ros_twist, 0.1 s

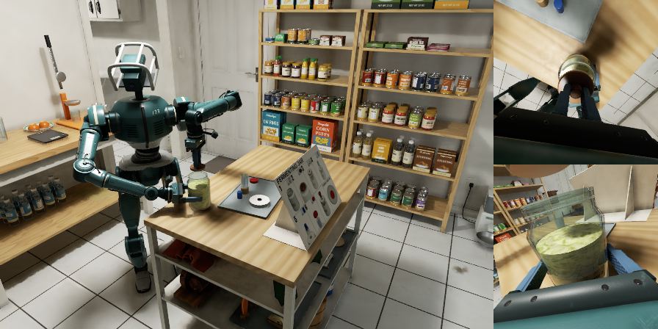R 469 168 65, 17 98 -11, 98 -17 -2, 104. L 466 173 214, 0 0 -100, 81 -59 0, 21. Base. Camera 1824 -137 840, -84 34 -42, 38 93 -1

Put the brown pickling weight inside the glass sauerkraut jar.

right_twist: {linear: {x: 0.000, y: 0.000, z: 0.000}, angular: {x: 0.00, y: 0.00, z: 0.00}}
right_gripper: {position: 0.094}
left_twist: {linear: {x: 0.000, y: 0.000, z: 0.000}, angular: {x: 0.00, y: 0.00, z: 0.00}}
left_gripper: {position: 0.000}
cmd_vel: {linear: {x: 0.000, y: 0.000}, angular: {z: 0.00}}
